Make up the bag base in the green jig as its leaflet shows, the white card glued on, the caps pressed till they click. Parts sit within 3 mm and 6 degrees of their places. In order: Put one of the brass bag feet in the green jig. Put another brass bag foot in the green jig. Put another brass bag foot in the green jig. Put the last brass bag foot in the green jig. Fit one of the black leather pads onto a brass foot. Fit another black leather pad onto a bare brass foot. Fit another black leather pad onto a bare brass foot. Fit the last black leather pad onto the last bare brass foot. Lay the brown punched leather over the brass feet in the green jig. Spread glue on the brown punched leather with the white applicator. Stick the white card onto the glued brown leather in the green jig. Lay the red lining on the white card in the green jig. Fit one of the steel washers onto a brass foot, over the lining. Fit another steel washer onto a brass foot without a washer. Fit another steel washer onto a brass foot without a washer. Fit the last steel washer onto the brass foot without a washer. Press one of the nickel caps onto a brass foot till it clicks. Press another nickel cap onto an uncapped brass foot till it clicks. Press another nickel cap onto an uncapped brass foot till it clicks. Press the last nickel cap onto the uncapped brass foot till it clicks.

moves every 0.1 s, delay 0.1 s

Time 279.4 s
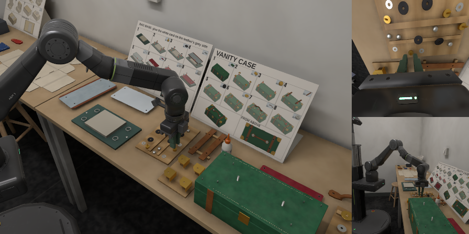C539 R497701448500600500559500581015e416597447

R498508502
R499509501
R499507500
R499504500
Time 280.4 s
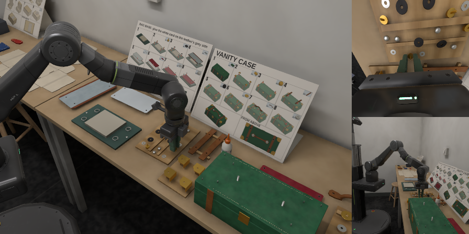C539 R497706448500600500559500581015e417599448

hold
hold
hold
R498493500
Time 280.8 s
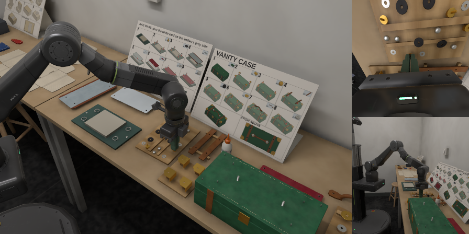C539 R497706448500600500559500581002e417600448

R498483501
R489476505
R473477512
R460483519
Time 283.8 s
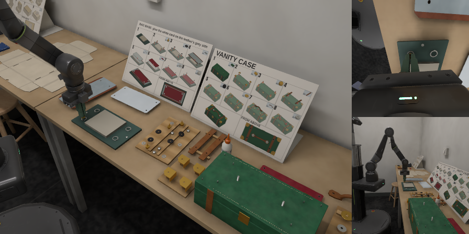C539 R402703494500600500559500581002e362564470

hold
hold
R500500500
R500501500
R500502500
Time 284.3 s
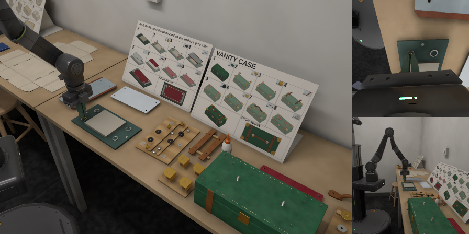C539 R402703494500600500559500581002e362565470

R500504500
R500505500
R499504499
R500499499
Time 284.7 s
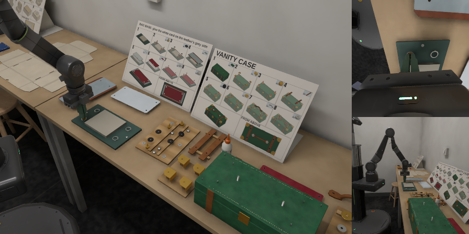C539 R402705494500600500559500581002e363566471

hold
hold
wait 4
R499501499
R499502499
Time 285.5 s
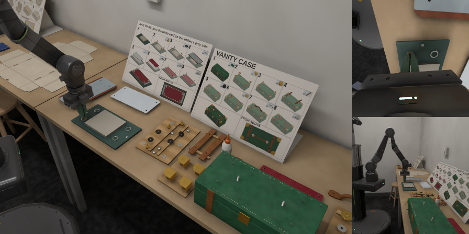C539 R402705494500600500559500581002e363565471

R500502499
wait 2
R500500500500500500515
R500500500500500500513
hold
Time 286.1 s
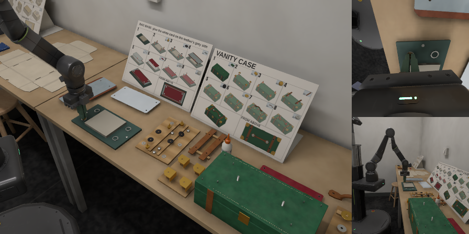C539 R402705494500600500559500581002e363566471

hold
R499500499
hold
R500496499
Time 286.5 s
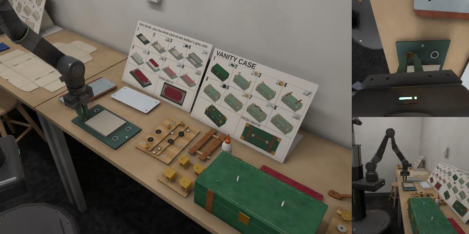C539 R402705494500600500559500581015e363566471

R502487498
R510482493500503500500
R524484485500507499500
R536490477500509500500
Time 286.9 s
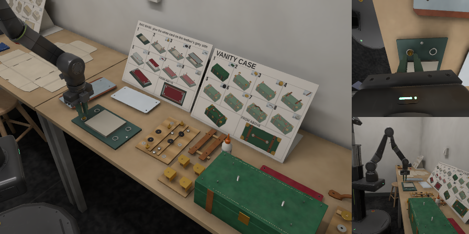C539 R404701493500600500560500580015e362564468

R542495474500511500500
R544499473500512500500
R544500472500512500500
R545499472499511499500
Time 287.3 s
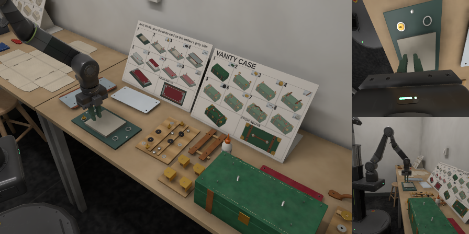C539 R421699483500600500572500570015e371565462

R545499472499511499500
R544499472500512500500
R544500472500512500500
R545499473500512499500
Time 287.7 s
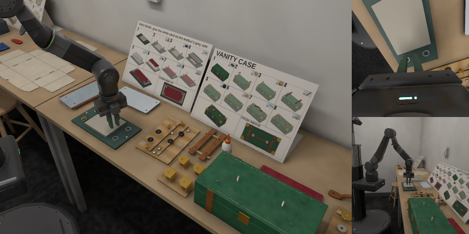C539 R441698471499600500583500556015e382569457

R544499473499512499500
R543499473499511499500
R542499475500511499500
R536501478500510499500
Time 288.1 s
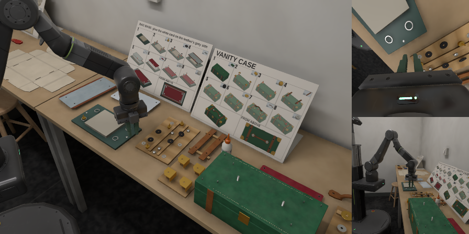C539 R460698459500600500591500541015e394576452

R523507485500506500500
R511509493500503500500
R504505497
hold
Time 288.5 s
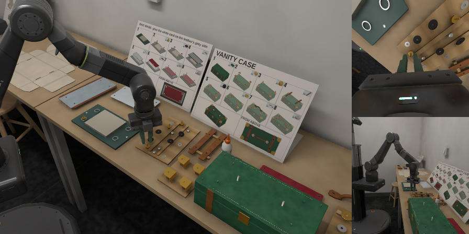C539 R472701452499600500595501531015e402582449

hold
hold
R499500501
hold
R498500501
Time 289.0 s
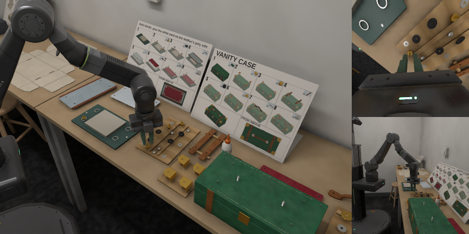C539 R472701452500600500595500531015e402582449

R498499501
hold
hold
R499502501
R498506501
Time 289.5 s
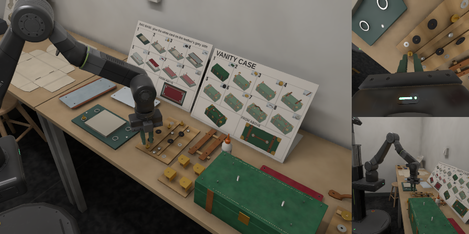C539 R472701452500600500595500531015e402582449

R498508500
R499509500
R499507500
R499504500
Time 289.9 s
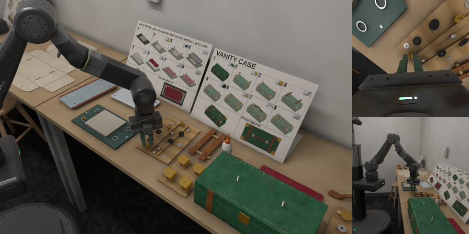C539 R472705452500600500595500531015e403583450

hold
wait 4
R499499499
hold
hold
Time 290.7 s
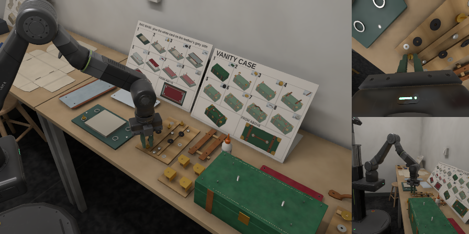C539 R472706452500600500595500531015e404584450

hold
R499499500500500500484
hold
hold
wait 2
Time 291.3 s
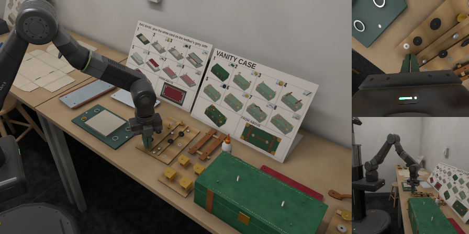C539 R472706452500600500595500531002e404584450

hold
R499493501
R498483501
R491477508
R479477519
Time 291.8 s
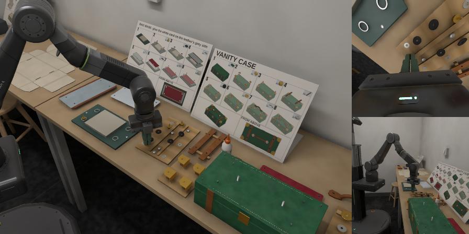C539 R471701453500600500595500531002e402582450

R468484529
R462492535
R460498537500500500500
R460499537
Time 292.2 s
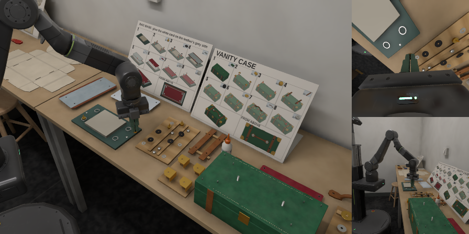C539 R458696466500600500595500531002e392575454

R459499537
R459499538
R459500538
R460500537
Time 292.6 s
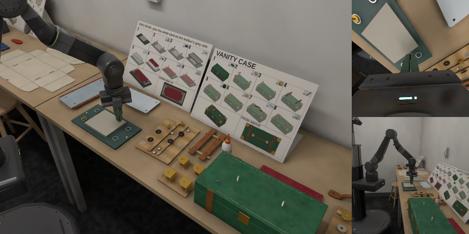C539 R440696482501600500595500531002e381570461

R460499537
R460499537
R461501535
R463505533
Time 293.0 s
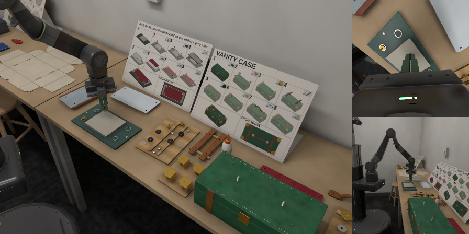C539 R423696498501600500595500531002e371568468

R471511526
R484517514
R495516504
R499508500
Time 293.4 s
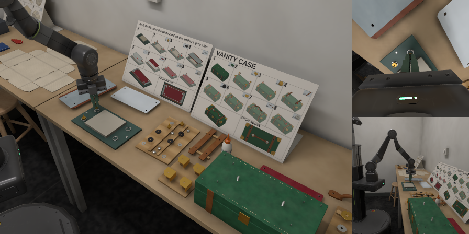C539 R413702508500600500595500531002e366569475

hold
hold
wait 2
R500499498
hold
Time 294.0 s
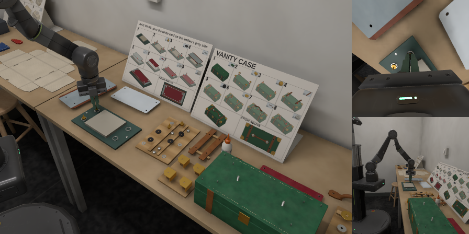C539 R413703508500600500595500531002e367570477

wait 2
R500500499
R500501499
R500502500
R499503500
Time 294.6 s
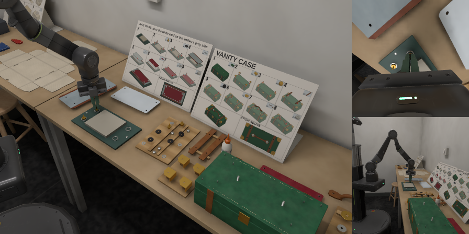C539 R414703508500600500595500531002e368570477

R499505499
R499504499
hold
hold
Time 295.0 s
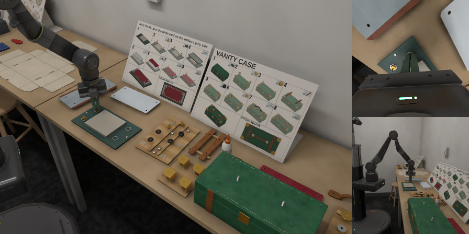C539 R413705508500600500595500531002e369571478

hold
R500499499500500500514
hold
hold
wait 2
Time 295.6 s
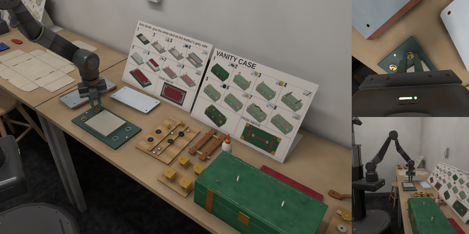C539 R414705508500600500595500531016e369571478

R499500499
R500494499
R503485498
R514481494500501500500
R530485488500503500500
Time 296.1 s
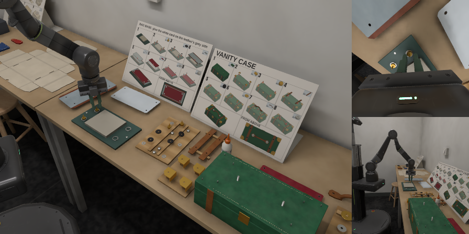C539 R415701507500600500595500531016e368570476

R543492484500505500500
R549497482500505500500
R550499482500505500500
R550499482500505499500
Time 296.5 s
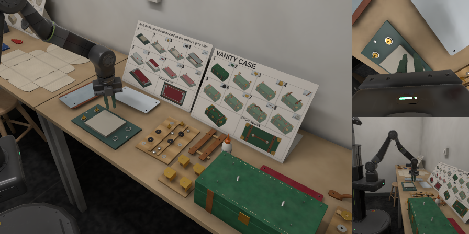C539 R434699501500600500597500524016e375572472

R550498481500505499500
R550499481500504499500
R550500482500504500500
R550499482500505500500
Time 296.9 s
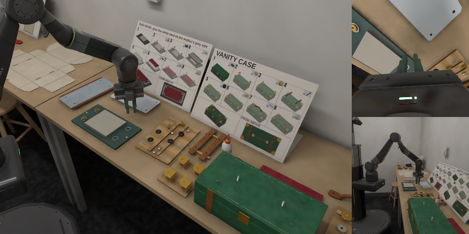C539 R456698493500600500598500518016e388578469

R550499482500505499500
R549499482500505499500
R548499482500505499500
R547499483500505500500
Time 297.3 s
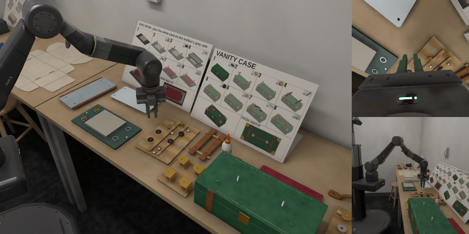C539 R477698485500600500599500510016e401587466

R538502486
R524508491500502499500
R511509496
hold
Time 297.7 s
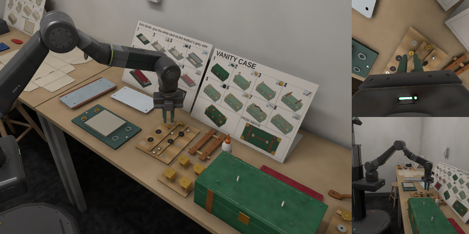C539 R492701480500600500600500506016e411597464

R500500500
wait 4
R499499501
hold
hold
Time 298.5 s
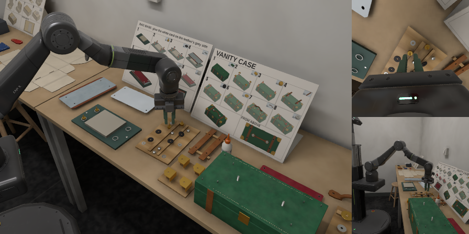C539 R492701480500600500600500506016e412599464

hold
R499502500
R498505500
R498508500
R499508500
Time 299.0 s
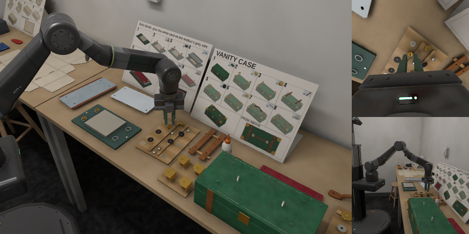C539 R492702480500600500600500506016e412599464

R499507500
R499504500
hold
hold
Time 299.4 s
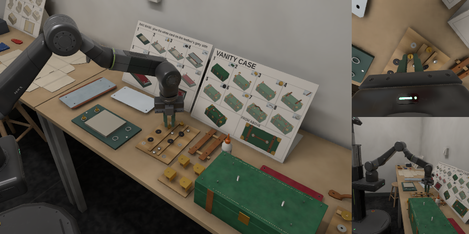C539 R492706480500600500600500506016e413601464

hold
R499500499500500500484
hold
R499499500
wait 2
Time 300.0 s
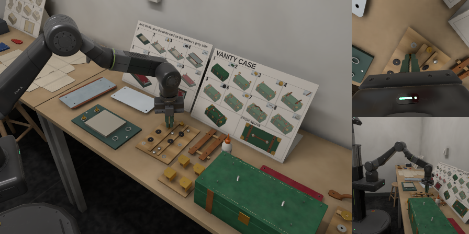C539 R492706480500600500600500506003e413601464

hold
R499494499
R498484499
R489477497
R474477492
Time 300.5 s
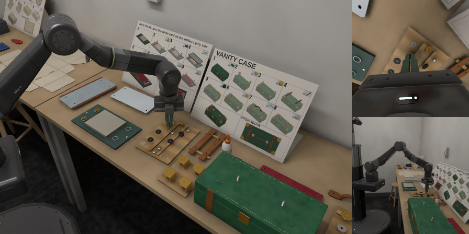C539 R492703480500600500600500506002e412599464

R460483488
R452491485
R449498484
R448499484
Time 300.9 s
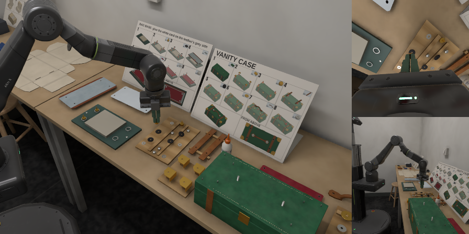C539 R477696476501600500600499506002e401585460

R448499484
R448499484
R450502484
R453506485
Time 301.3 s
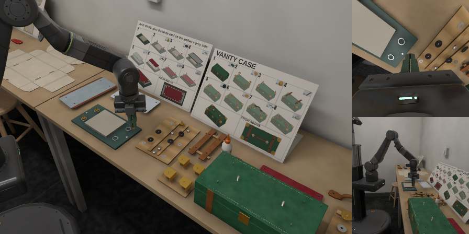C539 R454696469501600500600499506002e388573456

R464511489
R481516494
R493515498
R498508499
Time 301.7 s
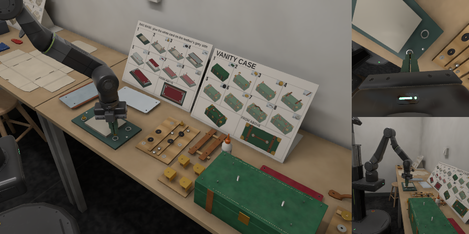C539 R440701464500600500600500506002e383569455

hold
hold
hold
hold
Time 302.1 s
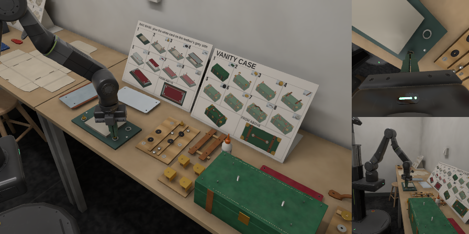C539 R439703464500600500600500506002e384570455

R500501501
R500502501
R499504501
R499505500
R499504499
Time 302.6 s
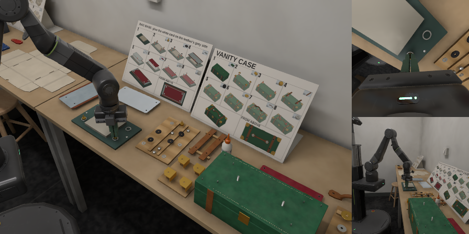C539 R440704464500600500600500506002e385571456

hold
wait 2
R499499500500500500515
R499499500500500500513
hold
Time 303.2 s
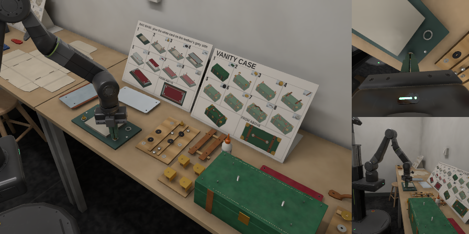C539 R439705464500600500600500506002e386571456

hold
hold
hold
R500498500
R502490501
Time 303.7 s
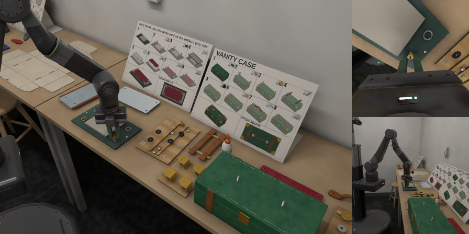C539 R439705464500600500600500506015e386571456

R506482502
R520483506
R536488511
R546495514
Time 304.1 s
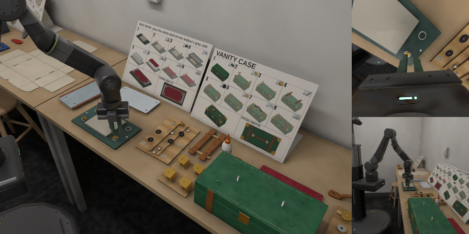C539 R444700466500600500600500506015e385570455

R549498515
R549499516
R549499516
R549499516
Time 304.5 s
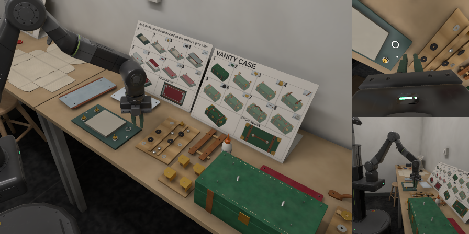C539 R465698472500600500600500506015e396579459

R549499515
R549499515
R549499515
R545499514
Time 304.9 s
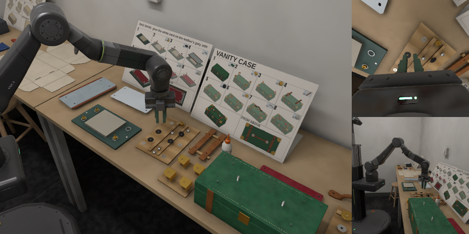C539 R486698479499600500600501506015e408593463

R539500513
R526505509
R514509505
R506506502
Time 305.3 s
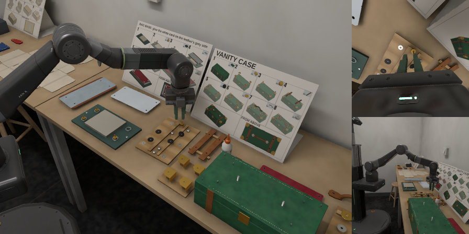C539 R503699484499600500600501506015e418609466

hold
hold
hold
R499503500
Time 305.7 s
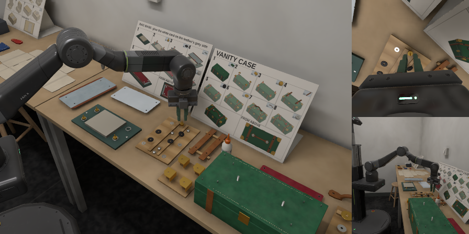C539 R505701485500600500600500506015e419612466

R499506500
R499508500
R499508500
R499507500
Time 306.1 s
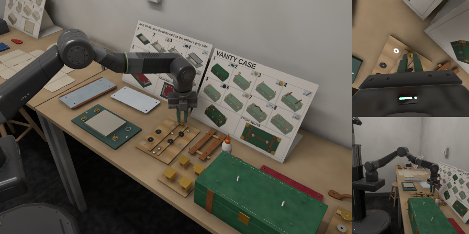C539 R505704485500600500600500506015e419613467

R499504500
R499501500
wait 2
R499499500500500500485
hold
